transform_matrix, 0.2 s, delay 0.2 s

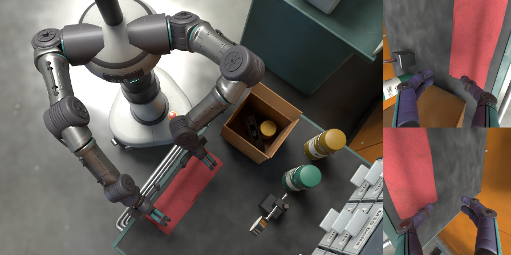R 513 51 85, 52 52 -68, 48 48 73, 39, tips 0 -26 96, 8 25 97, -8 25 97. L 375 197 85, 42 33 -85, -62 -58 -53, 39, tips 0 25 96, 8 -25 97, -8 -25 97. Camera 496 141 1257, -19 2 -98, 13 99 0
right matrix: -0.708 0.483 0.516 0.513 0.707 0.482 0.518 0.051 0.001 0.731 -0.682 0.085; gripper: 0.039; thumb: 0.000 -0.026 0.096; index: 0.008 0.025 0.097; middle: -0.008 0.025 0.097
left matrix: 0.665 -0.619 0.418 0.375 -0.746 -0.581 0.325 0.197 0.041 -0.528 -0.848 0.085; gripper: 0.039; thumb: 0.000 0.025 0.096; index: 0.008 -0.025 0.097; middle: -0.008 -0.025 0.097

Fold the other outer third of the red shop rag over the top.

right matrix: -0.707 0.463 0.535 0.484 0.707 0.455 0.541 0.014 0.007 0.761 -0.649 0.102; gripper: 0.058; thumb: 0.000 -0.036 0.096; index: 0.008 0.036 0.097; middle: -0.008 0.035 0.097
left matrix: 0.668 -0.572 0.475 0.348 -0.743 -0.547 0.386 0.164 0.039 -0.611 -0.790 0.101; gripper: 0.057; thumb: 0.000 0.036 0.096; index: 0.008 -0.036 0.097; middle: -0.008 -0.035 0.097
